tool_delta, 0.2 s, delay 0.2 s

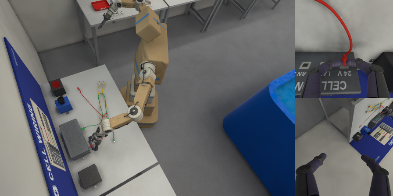R -281 1276 1441, -51 46 -73, 29 -71 -65, 92, tips 0 -55 146, 0 54 147. L -228 1430 333, -41 87 -27, 55 0 -84, 6, tips 0 12 130, 0 -10 128. Base. Camera 2276, 12 87 47, 99 -14 0

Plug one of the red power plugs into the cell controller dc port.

R500500500500500500501t500500500i500500500 L496498502500500500494t500483488i500522484 B500500500
